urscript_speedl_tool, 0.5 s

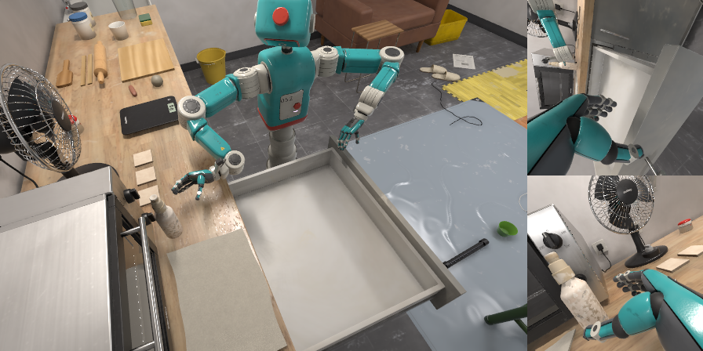R -243 601 441, -35 10 -93, -93 -9 34, 60, tips 10 -4 82, 14 66 83, 3 65 83, -8 66 80, -18 65 70. L 253 686 689, 13 92 -36, 94 -1 33, 56, tips 10 0 82, 14 -66 82, 2 -67 82, -9 -66 80, -19 -64 70. Camera 1588, -4 77 63, 100 6 0

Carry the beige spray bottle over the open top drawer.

speedl(in_tool([-0.009, 0.010, 0.048, -0.05, -0.01, 0.00]), a=5) # right
rq_move(13) # right
set_thumb([0.000, 0.000, 0.000]) # right
set_index([0.000, 0.000, 0.000]) # right
set_middle([0.000, 0.000, 0.000]) # right
set_ring([0.000, 0.000, 0.000]) # right
set_little([0.000, 0.000, 0.000]) # right
speedl(in_tool([-0.047, -0.024, -0.135, 0.10, 0.33, 0.56]), a=5) # left
rq_move(34) # left
set_thumb([0.000, 0.000, 0.000]) # left
set_index([0.000, 0.000, 0.000]) # left
set_middle([0.000, 0.001, 0.002]) # left
set_ring([0.000, 0.000, 0.000]) # left
set_little([0.001, 0.002, 0.001]) # left
